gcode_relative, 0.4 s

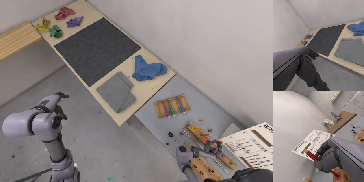R 63 -485 929, 49 -87 -3, -87 -50 4, 9, tips 15 35 124, 22 60 125, 5 59 124, -11 38 58, -28 40 50. L 440 311 1122, 0 0 -100, -100 0 0, 96, tips 15 12 123, 26 -105 124, 5 -106 125, -16 -106 122, -40 -102 103. Base. Head -14 68. Camera 216 -13 1685, 37 -9 -93, -23 -97 0

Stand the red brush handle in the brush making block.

T1 G91 G1 X-0.3 Y-0.2 Z-2.5 A0.0 B0.0 C0.0 S0.0
